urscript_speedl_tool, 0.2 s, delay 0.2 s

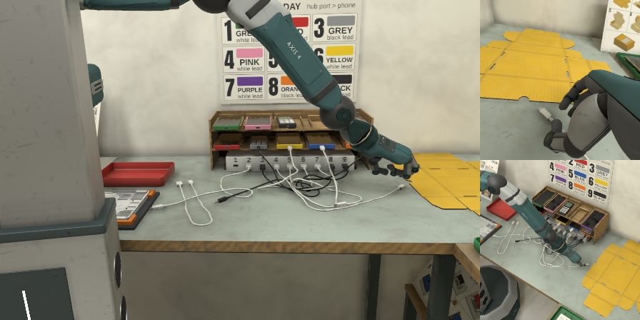R 358 321 901, 22 86 47, 90 0 -43, 10, tips 17 29 106, 18 65 108, 6 43 74. Base. Camera 1178, -1 29 96, 100 3 0

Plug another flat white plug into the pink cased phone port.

speedl(in_tool([0.023, 0.035, 0.061, 0.01, 0.00, -0.02]), a=5)
rq_move(228)
set_thumb([0.000, 0.000, 0.000])
set_index([0.000, 0.000, 0.000])
set_middle([0.000, 0.000, 0.000])
set_base([0.000, 0.000, 0.00])
